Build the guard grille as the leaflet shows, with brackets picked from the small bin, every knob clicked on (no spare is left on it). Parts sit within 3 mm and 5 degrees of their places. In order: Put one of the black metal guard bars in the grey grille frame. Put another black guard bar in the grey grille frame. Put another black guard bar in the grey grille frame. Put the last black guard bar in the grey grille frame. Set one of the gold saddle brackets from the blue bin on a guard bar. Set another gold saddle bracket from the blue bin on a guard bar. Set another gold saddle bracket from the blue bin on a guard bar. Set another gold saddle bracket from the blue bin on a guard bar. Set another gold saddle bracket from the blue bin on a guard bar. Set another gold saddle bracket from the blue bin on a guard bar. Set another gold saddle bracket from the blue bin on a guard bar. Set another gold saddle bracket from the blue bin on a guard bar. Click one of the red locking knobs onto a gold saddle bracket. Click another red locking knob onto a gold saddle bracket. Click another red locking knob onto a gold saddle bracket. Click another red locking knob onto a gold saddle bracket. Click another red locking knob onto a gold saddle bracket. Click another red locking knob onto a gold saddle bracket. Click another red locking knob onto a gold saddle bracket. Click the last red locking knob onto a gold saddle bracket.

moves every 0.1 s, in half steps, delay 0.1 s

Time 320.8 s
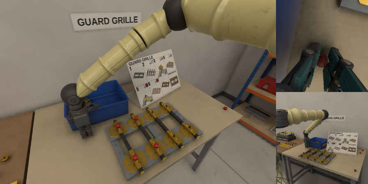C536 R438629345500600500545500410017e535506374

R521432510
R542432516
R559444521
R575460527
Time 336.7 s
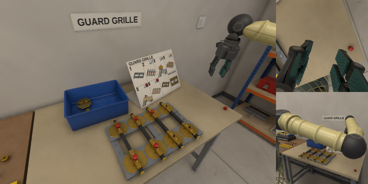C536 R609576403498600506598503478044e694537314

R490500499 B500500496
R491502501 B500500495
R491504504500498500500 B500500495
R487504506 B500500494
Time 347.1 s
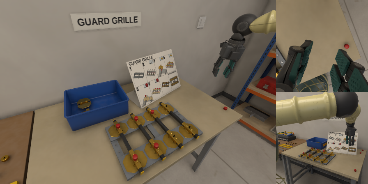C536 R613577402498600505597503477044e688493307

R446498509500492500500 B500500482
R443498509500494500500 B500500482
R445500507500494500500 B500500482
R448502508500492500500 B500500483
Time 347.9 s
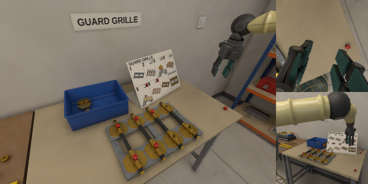C536 R611577402498600505597503477044e682495303

R457500507500494500500 B500500485
R456498505500494500500 B500500485
R454498506500494500500 B500500485
R454498506500494500500 B500500486
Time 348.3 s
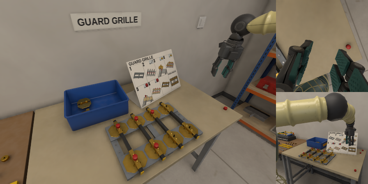C536 R611577402498600505597503477044e680496302

R457500507500494500500 B500500487
R459500508502494499500 B500500487
R460500505502494499500 B500500488
R462500504500496500500 B500500488
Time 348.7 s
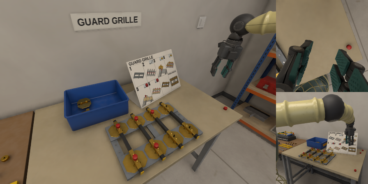C536 R611577402498600506597503478044e677497300

R463500505500496500500 B500500489
R466500506500494500500 B500500489
R466500503 B500500489
R472500504501496502500 B500500490
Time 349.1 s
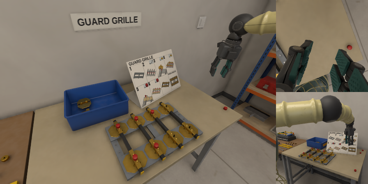C536 R610577402498600505598503478044e674498299

R470498505501496502500 B500500491
R467500505500496500500 B500500491
R469500504500496500500 B500500492
R475500502500496500500 B500500492
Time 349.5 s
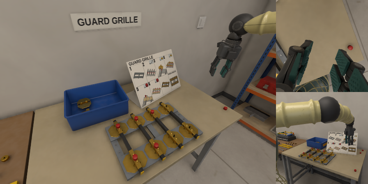C536 R609577403498600505598503478044e672499298

R478500503 B500500493
R478500503502496499500 B500500493
R476500504 B500500494
R478498503500498500500 B500500494
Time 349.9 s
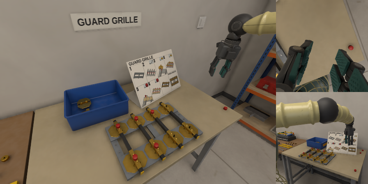C536 R609577403498600506598503479044e671499298

R482498502500498500500 B500500495
R487500502500498500500 B500500495
R485500503500498500500 B500500496
R485500503500498500500 B500500496
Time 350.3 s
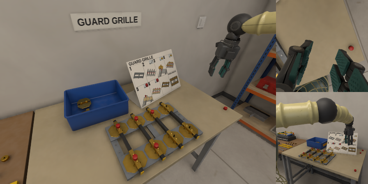C536 R608577403498600506598503479044e669500297

R484500501500498500500 B500500497
R488500500500498500500 B500500497
R491498501
R493498500
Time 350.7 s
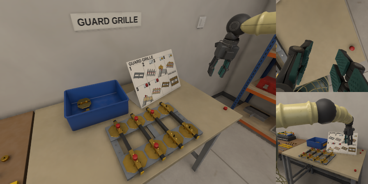C536 R607577403498600505598503479044e668500297

R493500500500498500500 B500500499
hold
R508500497500502500500
R511498495 B501500500
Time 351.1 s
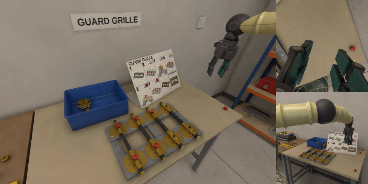C536 R606577403498600505598503480044e668500297

R507498496 B502500500
R498500497 B503500500
R494502494 B504500500
R493500493 B504500500
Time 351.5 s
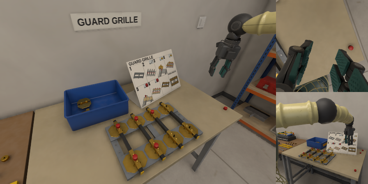C536 R608577403498600505598503479044e670500298

R495500492 B504500500
R495498492 B505500500
R492500491 B507500500
R491500489 B507500501
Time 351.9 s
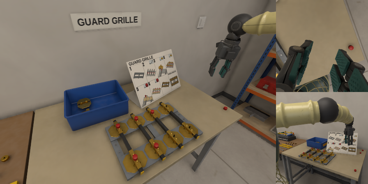C536 R608576402498600506598503478044e673499299

R491500489 B507500500
R488498486 B508500500
R487498484 B509500500
R488500486 B510500500
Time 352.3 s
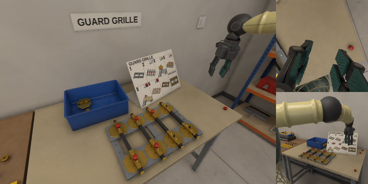C536 R608576402498600506598503479044e676498301

R488500486 B511500500
R486500483 B511500500
R486500483 B511500500
R484498479 B512500500
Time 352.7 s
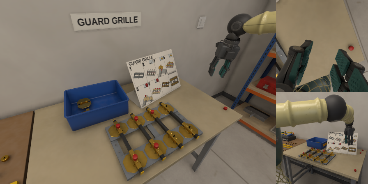C536 R608577403498600506598503479044e680497305

R485500481 B513500500
R484500479 B513500500
R481500479 B514501500
R480498477 B514501500
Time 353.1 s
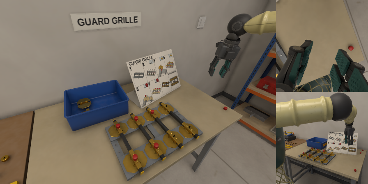C536 R608577403498600506598503479044e684496309

R481500479 B514500499
R483500478 B515500499
R482500476 B516500500
R479500475 B516500500
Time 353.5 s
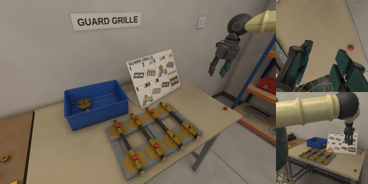C536 R608577402498600506598503479044e689494313

R477500477 B516500500
R479500475 B516500500
R481498474 B516500500
R480500473 B517500500
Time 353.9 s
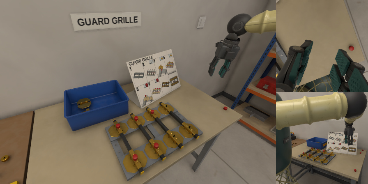C536 R608577403498600506598503479044e694493318

R478500474 B517500500
R478500474 B517500500
R478498474 B518500500
R477500472 B518500500
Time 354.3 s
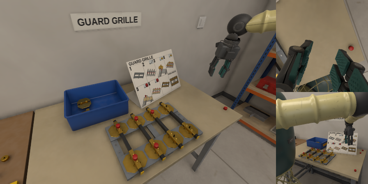C536 R608577403498600506598503479044e699492324

R478500474 B517500500
R477500472 B517500500
R477498472 B518500500
R478500474 B518500500
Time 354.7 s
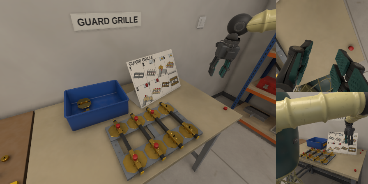C536 R608576403498600506598503479044e703490330

R479500475 B517500500
R477500472 B517500500
R477500472 B517500500
R478500474 B517500500
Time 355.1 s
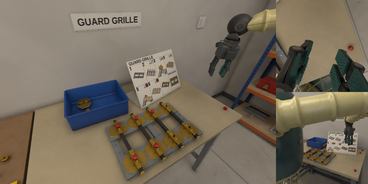C536 R608576403498600506598503479044e707489336

R481500474 B517500500
R481500474 B517500500
R478500474 B517500500
R479500475 B516500500
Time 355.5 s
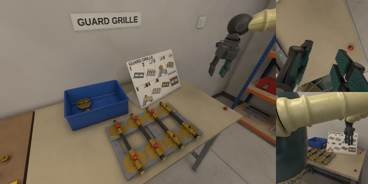C536 R608577403498600506598503479044e710488342

R480500477 B516500500
R482498476 B516500500
R482498476 B515500500
R482500476 B514500500
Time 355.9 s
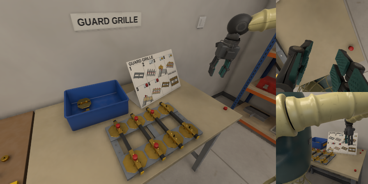C536 R608576403498600506598503479044e713487347

R480500477 B514500500
R481500479 B514500500
R482500480 B513500500
R485500481 B513500500
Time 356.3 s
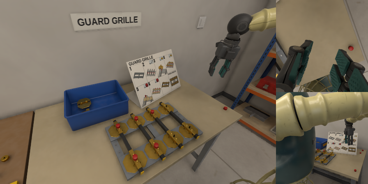C536 R608577403498600506598503479044e715486352

R485498481 B513500500
R486498483 B512500500
R486500483 B511500500
R486500483 B510500500
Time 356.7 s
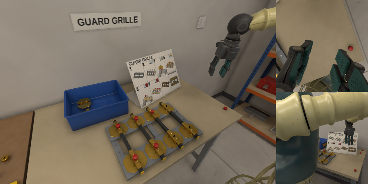C536 R608577403498600505598503479044e717486357

R486500483 B510500500
R488498486 B509500500
R490500488 B508500500
R490500488 B508500500
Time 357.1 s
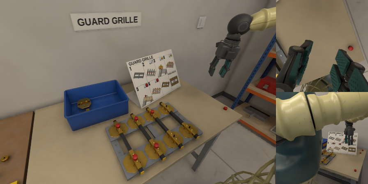C536 R609577403498600506598503479044e718485360

R490500488 B507500500
R492500491 B506500500
R492500491 B506500500
R492498491 B505500500
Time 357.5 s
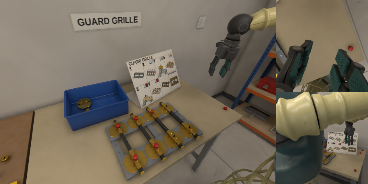C536 R608577403498600505598503479044e719485363

R496500493 B504500500
R496500493 B504500500
R497500495
B502500500
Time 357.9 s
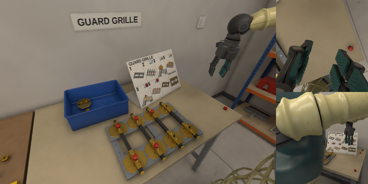C536 R608577403498600505598503479044e719485364

R499500498
R499500498
hold
R498498497 B500500501
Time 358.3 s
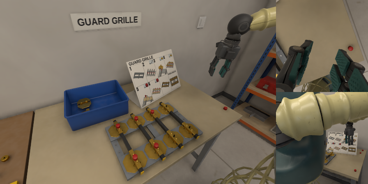C536 R608577403498600505598503479044e719485364

B500500502
B500500503
R503500501 B500500504
R504500499500502500500 B500500505
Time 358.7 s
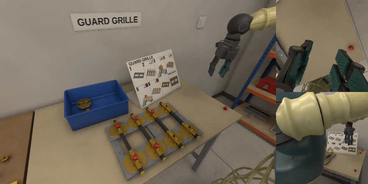C536 R607576403498600505598503479044e718485365

R507500500 B500500505
R508500502 B500500505
R511500502500502500500 B500500506
R510500501 B500500507
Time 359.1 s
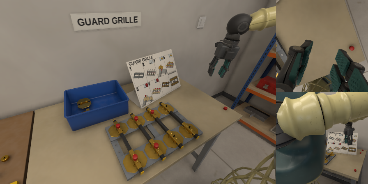C536 R607577403498600505598503480044e718485366

R510500501500502500500 B500500508
R513500501500504500500 B500500509
R516500502 B500500509
R517498503500504500500 B500500510
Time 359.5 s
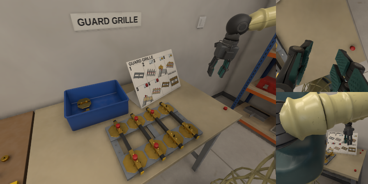C536 R606577402498600505598503480044e718484367

R519498504 B500500510
R519500504500504500500 B500500511
R519500504500504500500 B500500512
R521500503500504500500 B500500513
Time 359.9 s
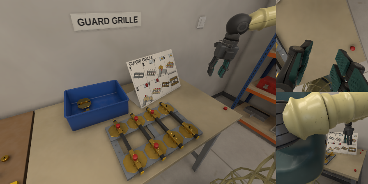C536 R606577402498600505598503480044e718484369

R524500503500504500500 B500500513
R525500505500506500500 B500500513
R525500505500506500500 B500500514
R527500504500506500500 B500500515
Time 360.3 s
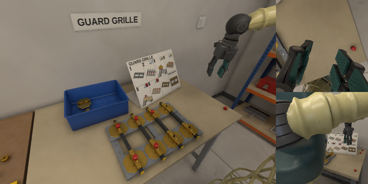C536 R605577402498600506598503480044e718483372

R529500505500506500500 B500500516
R529500505500506500500 B500500516
R530500506500506500500 B500500517
R532500505499506498500 B500500517
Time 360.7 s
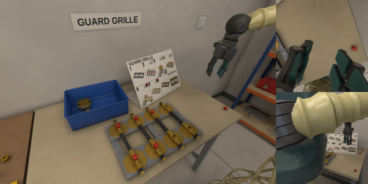C536 R605577402497600506598504481044e718483374

R532500505499506498500 B500500518
R533498507500506500500 B500500519
R535498506500508500500 B500500519
R536500507500508500500 B500500519
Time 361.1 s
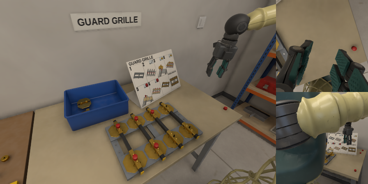C536 R604577402498600505598503482044e718482377

R538500506500508500500 B500500520
R538500506500508500500 B500500520
R539500508500508500500 B500500521
R540500507500508500500 B500500521
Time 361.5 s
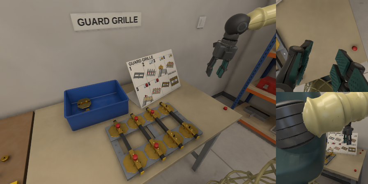C536 R604577402497600505598504481044e718481381

R540500507500508500500 B500500522
R540500507500508500500 B500500522
R542500509499508498500 B500500522
R543498507499510498500 B500500523
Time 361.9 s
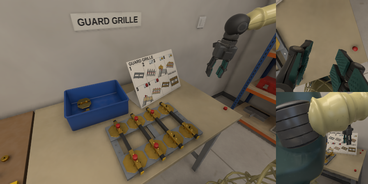C536 R604577402497600506598504482044e718480385

R543498507500510500500 B500500523
R543500507500508500500 B500500523
R546500508500508500500 B500500524
R546500508500510500500 B500500524
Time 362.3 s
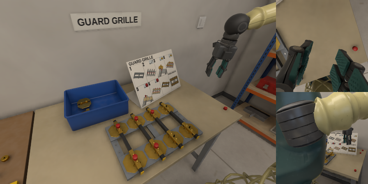C536 R604577402497600505598504482044e718479388

R547500510499510498500 B500500524
R546500508499510498500 B500500525
R546500508502510499500 B500500525
R549500509502510499500 B500500525
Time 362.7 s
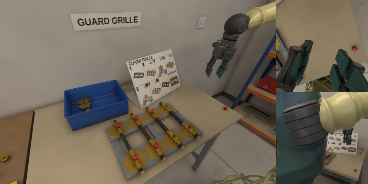C536 R603577402498600505598503482044e717478393

R549500509500510500500 B500500525
R550500510500510500500 B500500525
R550500510500510500500 B500500525
R549498509500510500500 B500500525
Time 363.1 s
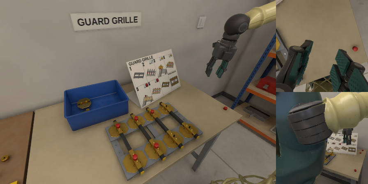C536 R604577402498600506598503482044e717477396

R549498509499510498500 B500500525
R549500509499510498500 B500500526
R549502509500510500500 B500500526
R549500509500510500500 B500500526
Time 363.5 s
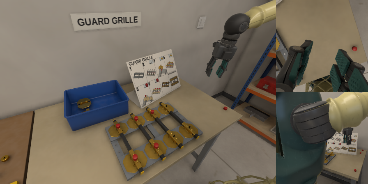C536 R603577402498600506598503482044e717475400

R550498510500510500500 B500500525
R552500509499510498500 B500500525
R550500508499510498500 B500500526
R549500509500512500500 B500500526
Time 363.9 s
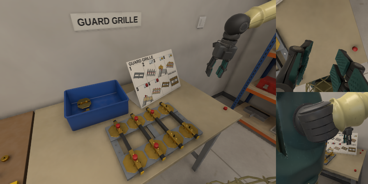C536 R604577402498600505598503482044e716474404

R549500509500512500500 B500500525
R552500509500510500500 B500500525
R552500509500510500500e551502486 B500500525
R549500509499510498500 B500500525
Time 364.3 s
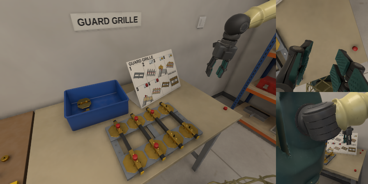C536 R604577402497600505598504481044e717474408

R547500510501510497500 B500500525
R547498510502510499500 B500500524
R549498509500510500500 B500500524
R550500508500510500500e551506486 B500500524
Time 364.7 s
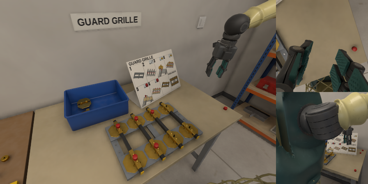C536 R604577402498600506598503481044e716473411

R548500507500510500500 B500500524
R546500508499510498500 B500500524
R544498509499510498500 B500500524
R545500506500510500500 B500500523
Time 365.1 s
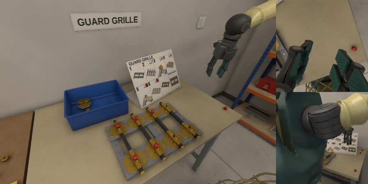C536 R604576402498600505598503481044e716474414

R548500507500510500500 B500500522
R546500508500508500500 B500500522
R543500507500508500500 B500500522
R543500507502508499500e546506486 B500500522
